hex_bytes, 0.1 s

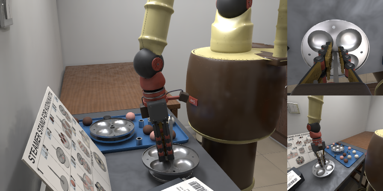R 56 425 746, 16 99 1, -5 -1 100, 16. Camera 490, -1 31 95, 100 2 0

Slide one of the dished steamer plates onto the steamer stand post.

7FF804807800800800FF4
